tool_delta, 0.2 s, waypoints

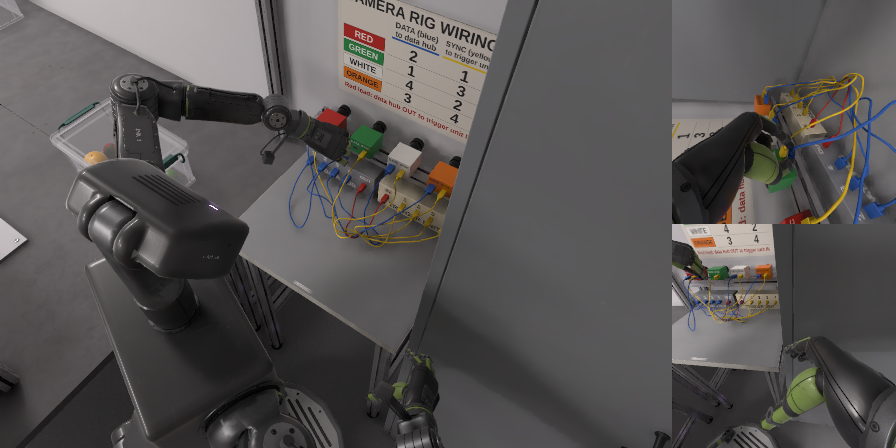R 101 950 313, -44 78 44, 71 0 70, 96, tips 15 -12 123, 21 106 124, 4 106 125, -13 107 122, -28 104 102. L 6 895 859, 37 79 49, -79 0 61, 2, tips 15 -35 123, 25 -59 126, 7 -45 63, -10 -42 56, -22 -42 51. Base. Camera 1085, -1 81 58, 100 1 0

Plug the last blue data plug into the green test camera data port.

L494500517498499497498t505477490i495524488m500500500r500500500l500500500 B500500500
